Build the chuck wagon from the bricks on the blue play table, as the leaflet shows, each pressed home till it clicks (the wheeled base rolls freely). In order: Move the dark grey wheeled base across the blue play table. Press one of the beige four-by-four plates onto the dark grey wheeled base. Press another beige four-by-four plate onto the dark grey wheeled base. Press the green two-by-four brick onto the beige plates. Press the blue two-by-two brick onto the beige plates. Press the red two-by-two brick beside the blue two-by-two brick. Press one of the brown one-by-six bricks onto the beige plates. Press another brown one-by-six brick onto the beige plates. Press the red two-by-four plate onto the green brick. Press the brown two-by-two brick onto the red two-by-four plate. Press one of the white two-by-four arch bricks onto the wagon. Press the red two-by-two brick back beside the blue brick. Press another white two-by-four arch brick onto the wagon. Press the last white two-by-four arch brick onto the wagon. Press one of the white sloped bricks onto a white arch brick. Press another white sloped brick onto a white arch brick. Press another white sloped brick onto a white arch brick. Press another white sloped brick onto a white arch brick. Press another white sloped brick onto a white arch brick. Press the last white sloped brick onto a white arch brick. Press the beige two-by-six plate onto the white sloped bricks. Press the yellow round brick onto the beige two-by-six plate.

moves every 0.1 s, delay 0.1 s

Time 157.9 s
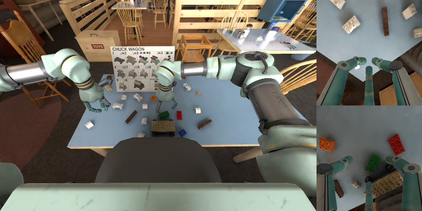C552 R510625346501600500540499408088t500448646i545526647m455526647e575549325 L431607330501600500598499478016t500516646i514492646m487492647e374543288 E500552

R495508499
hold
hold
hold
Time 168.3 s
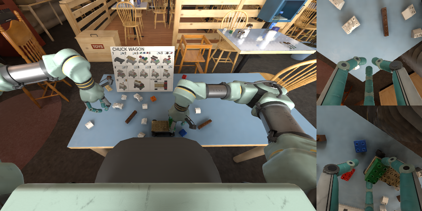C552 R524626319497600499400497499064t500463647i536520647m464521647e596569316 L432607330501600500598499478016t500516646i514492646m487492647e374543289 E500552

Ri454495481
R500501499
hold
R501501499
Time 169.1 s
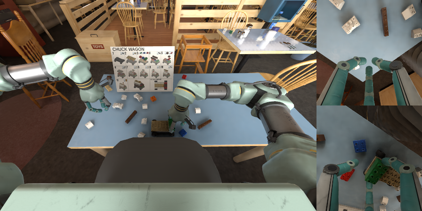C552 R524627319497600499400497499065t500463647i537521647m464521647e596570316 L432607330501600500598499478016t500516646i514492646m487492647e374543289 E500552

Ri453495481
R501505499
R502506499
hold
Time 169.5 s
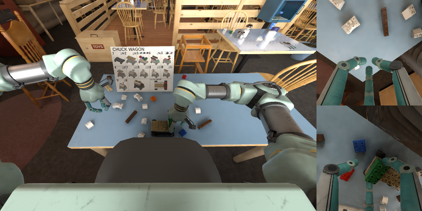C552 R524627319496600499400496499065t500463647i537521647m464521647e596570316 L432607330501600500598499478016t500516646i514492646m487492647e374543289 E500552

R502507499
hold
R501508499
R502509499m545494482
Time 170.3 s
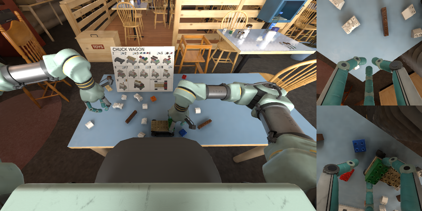C552 R524627320495600499400495498065t500463647i537521647m464521647e597571316 L432607330501600500598499478016t500516646i514492646m487492647e375544290 E500552

R503512498
R503512498
R503513498
Rm544493482
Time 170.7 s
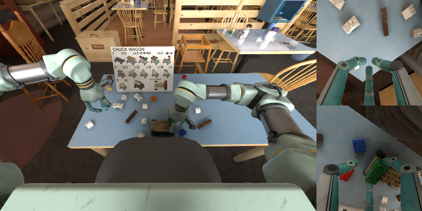C552 R524627320495600500400495498065t500463647i537521646m465521646e597571316 L432607330501600500598499478016t500516646i514492646m487492647e375544290 E500552

hold
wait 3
R503509498
R503506498m544493484
R502504498
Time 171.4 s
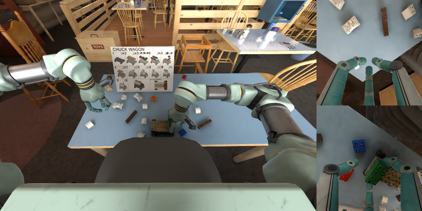C552 R524628320495600500400495498065t500463647i537521646m465521646e597571316 L432607330501600500598499478016t500516646i514492646m487492647e375544290 E500552

R502501498
R501499498
R501497498m544493484
R501497498
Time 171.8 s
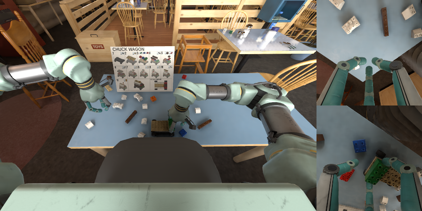C552 R524627319496600499400496498065t500463647i537522646m464521646e597570316 L432607330501600500598499478016t500516646i514492646m487492647e374543289 E500552

hold
Rm545492483
hold
Ri455492482
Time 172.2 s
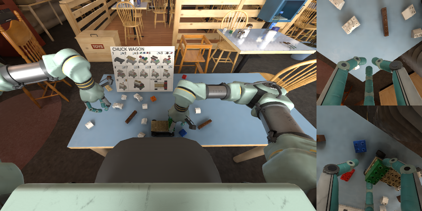C552 R524627319497600499400497499066t500463647i536523647m463522647e596570316 L432606330501600500598499478016t500516646i514492646m487492647e374543289 E500552

hold
Ri455491482m545491482
R502499499502499500500
R503500499503498500500i456491482
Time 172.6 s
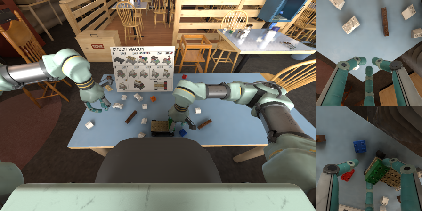C552 R524627319497600499400497499066t500463647i536523647m463522647e596570316 L432606330501600500598499478016t500516646i514492646m487492647e374543289 E500552

Ri456490482
R502499499502499500500
R501499499
Ri456489482
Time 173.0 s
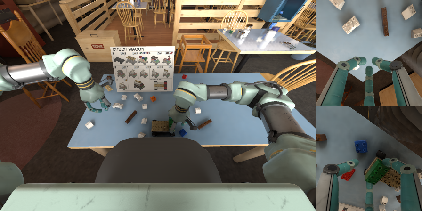C552 R525627319497600502400497497066t500463647i536523647m463522647e597569316 L432606330501600500598499478016t500516646i514492646m487492647e374543289 E500552

hold
Ri457489482
Rm545490482
hold
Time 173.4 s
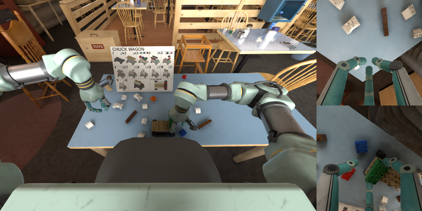C552 R525627319497600502400497497065t500463647i536522647m463522647e597569316 L432607330501600500598499478016t500516646i514492646m487492647e374543289 E500552

hold
Ri456490483m544491482
hold
R502499500
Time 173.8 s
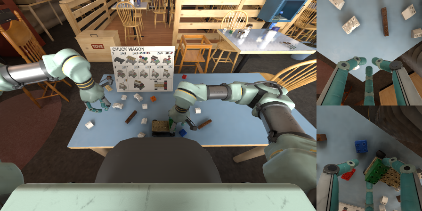C552 R525627319497600502400497497065t500463647i536521647m464521647e597569316 L432607330501600500598499478016t500516646i514492646m487492647e374543289 E500552

hold
hold
hold
Ri457490483
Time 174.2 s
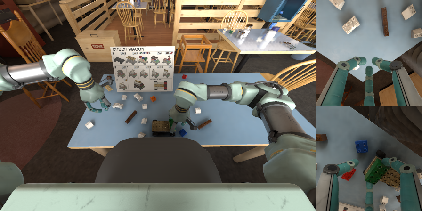C552 R525627319497600502400497497065t500463647i536521647m464521647e597569316 L432607330501600500598499478016t500516646i514492646m487492647e374543289 E500552

Rm544490482
hold
hold
R501499499
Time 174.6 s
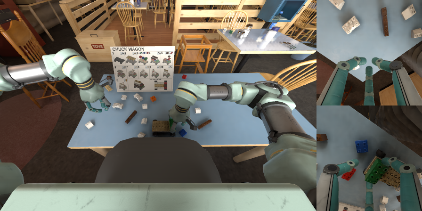C552 R525627319497600502400497497064t500463647i537520647m464521647e597569316 L432607330501600500598499478016t500516646i514492646m487492647e374543289 E500552

hold
R502499499500501500500i456491482
R503498499500503500500
hold
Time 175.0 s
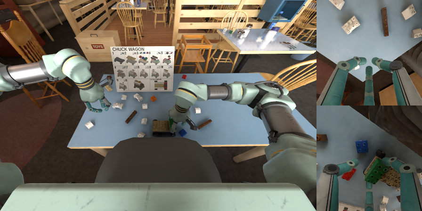C552 R525627319497600502400497497064t500463647i537520647m464521647e597569316 L432607330501600500598499478016t500516646i514492646m487492647e374543289 E500552

hold
R501499499
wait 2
R501498499
R501497499
Ri456492482
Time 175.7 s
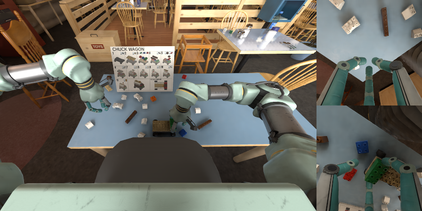C552 R526627319497600502400497500064t500463647i537520647m464521647e598569315 L432607330501600500598499478016t500516646i514492646m487492647e374543289 E500552

R501497499
hold
hold
hold
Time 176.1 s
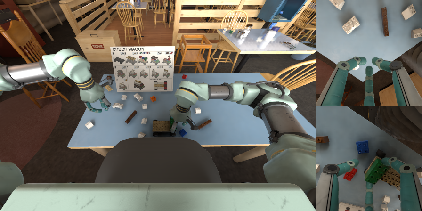C552 R526626319497600502400497500064t500463647i537521647m464521647e598569315 L432607330501600500598499478016t500516646i514492646m487492647e374543289 E500552

hold
R501499499501499500500
R501499499501498500500i455492482
R501500498
R501500498500499500500
Rm544491482
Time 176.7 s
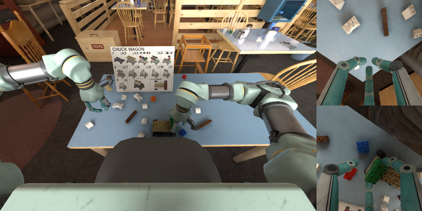C552 R526626319497600503400497498064t500463647i536521647m464521647e598569315 L432607330501600500598499478016t500516646i514492646m487492647e374543289 E500552

R500500499
hold
R500500499
R500500499
hold
R501500499
R501501499
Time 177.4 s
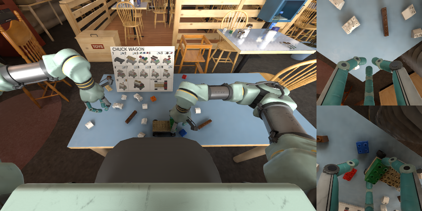C552 R526627319497600502400497498064t500463647i536521647m464521647e598569315 L432607330501600500598499478016t500516646i514492646m487492647e374543289 E500552

hold
hold
R501501499m544492482
Ri455493482
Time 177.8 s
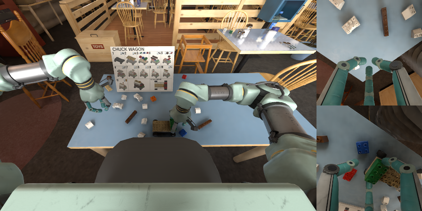C552 R526627319497600502400497498064t500463647i536521647m464520647e598569315 L432607330501600500598499478016t500516646i514492646m487492647e374543289 E500552

hold
R501499499
hold
hold
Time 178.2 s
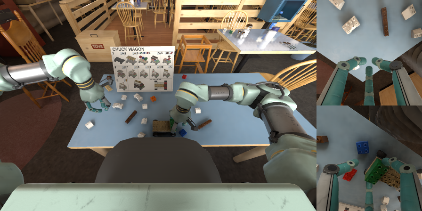C552 R526627319497600502400497498064t500463647i536521647m464521647e598570315 L432607330501600500598499478016t500516646i514492646m487492647e374543289 E500552

hold
hold
hold
R500500499
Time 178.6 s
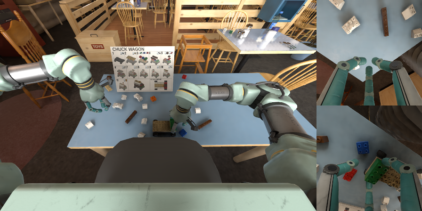C552 R526627319497600502400497498064t500463647i536521647m464521647e598569315 L432607330501600500598499478016t500516646i514492646m487492647e374543289 E500552

R500501499
R500502499
R501503499
R501504499
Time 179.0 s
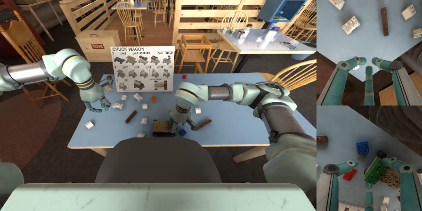C552 R526627319497600502400497498064t500463647i536521647m464521647e598570315 L432607330501600500598499478016t500516646i514492646m487492647e374543289 E500552

R502505499
R501506499i455492482
R501507499
R501508499m544493482
